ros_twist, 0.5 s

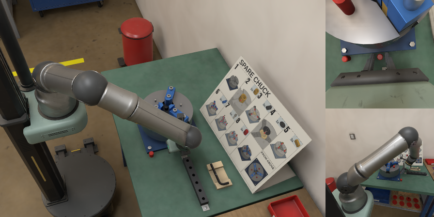R 448 -311 24, 1 44 -90, 100 -1 0, 31. Base. Camera 155 -967 1140, 21 59 -78, 95 -31 1

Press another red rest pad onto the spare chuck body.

twist: {linear: {x: 0.000, y: 0.000, z: 0.007}, angular: {x: 0.00, y: 0.00, z: 0.00}}
gripper: {position: 0.000}
cmd_vel: {linear: {x: 0.000, y: 0.000}, angular: {z: 0.000}}
